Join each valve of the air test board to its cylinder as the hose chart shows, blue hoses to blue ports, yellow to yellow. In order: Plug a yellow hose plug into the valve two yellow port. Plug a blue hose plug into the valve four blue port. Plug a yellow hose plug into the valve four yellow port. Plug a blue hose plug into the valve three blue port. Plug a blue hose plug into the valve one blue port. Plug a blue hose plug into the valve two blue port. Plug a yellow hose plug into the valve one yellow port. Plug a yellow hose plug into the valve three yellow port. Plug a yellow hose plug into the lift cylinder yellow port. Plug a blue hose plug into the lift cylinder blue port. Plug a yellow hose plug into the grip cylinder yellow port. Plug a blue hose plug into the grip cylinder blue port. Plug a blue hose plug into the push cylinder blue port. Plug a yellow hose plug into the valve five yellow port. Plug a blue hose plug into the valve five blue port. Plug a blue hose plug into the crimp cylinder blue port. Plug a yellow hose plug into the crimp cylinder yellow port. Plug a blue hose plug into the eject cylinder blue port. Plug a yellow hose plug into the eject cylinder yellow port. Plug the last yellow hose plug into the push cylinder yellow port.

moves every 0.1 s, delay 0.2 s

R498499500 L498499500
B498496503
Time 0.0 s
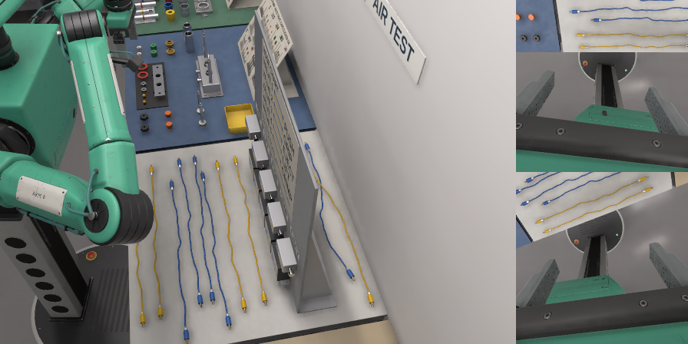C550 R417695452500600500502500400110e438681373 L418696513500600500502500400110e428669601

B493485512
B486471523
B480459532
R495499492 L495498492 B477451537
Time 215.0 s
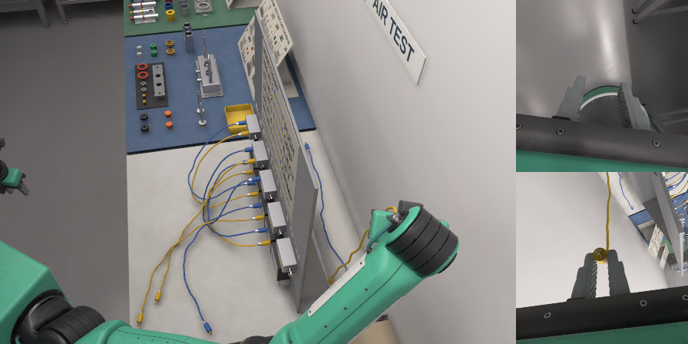C550 R563684372513574566402500519014e500715315 L315806484504596526599500486040e220745463

hold
hold
hold
hold
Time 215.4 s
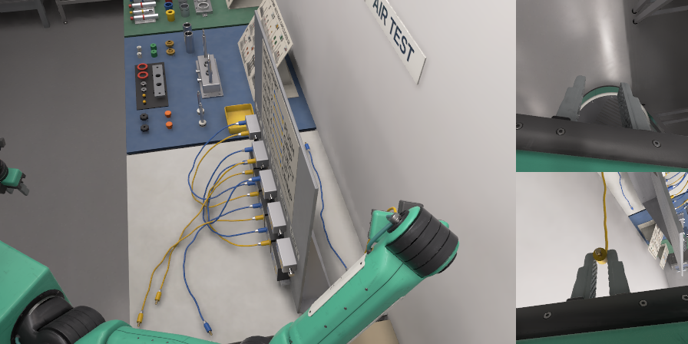C550 R563684372513574566402500519014e500715315 L315806484504596526599500486040e220745463

hold
hold
hold
hold
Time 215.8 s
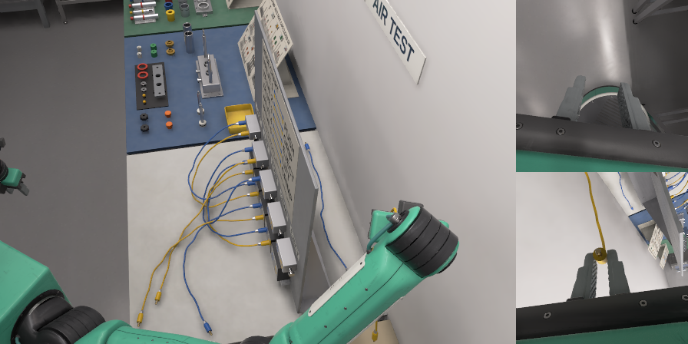C550 R563684372513574566402500519014e500715315 L315806484504596526599500486040e220745463

hold
hold
hold
hold
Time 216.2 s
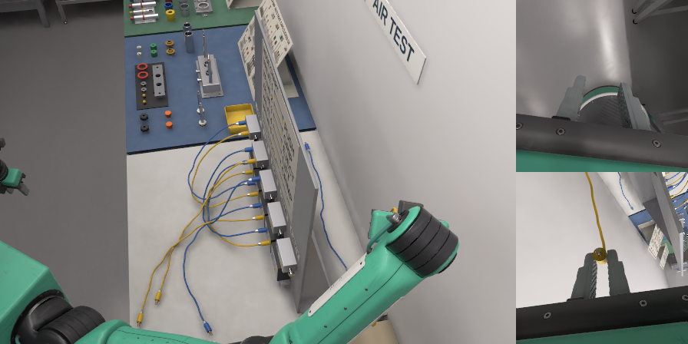C550 R563684372513574566402500519014e500715315 L315806484504596526599500486040e220745463

hold
hold
hold
hold
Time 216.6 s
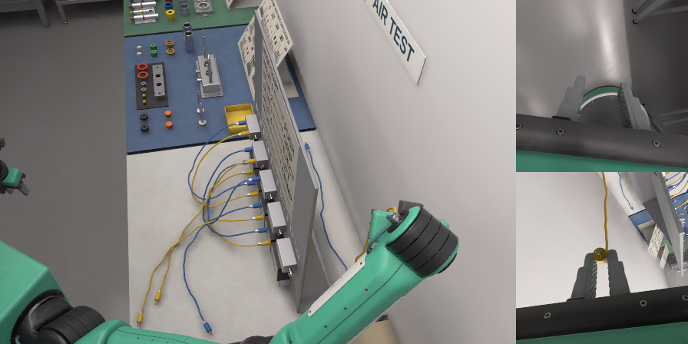C550 R563684372513574566402500519014e500715315 L315806484504596526599500486040e220745463

hold
hold
hold
hold
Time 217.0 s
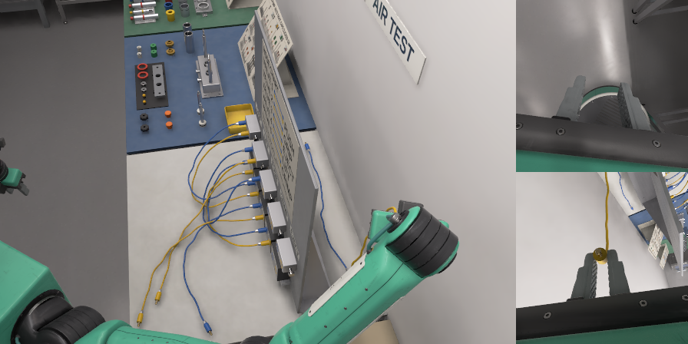C550 R563684372513574566402500519014e500715315 L315806484504596526599500486040e220745463

hold
hold
hold
hold
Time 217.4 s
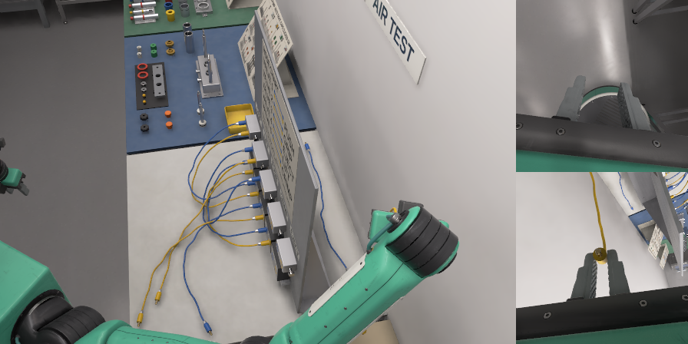C550 R563684372513574566402500519014e500715315 L315806484504596526599500486040e220745463

hold
hold
hold
hold
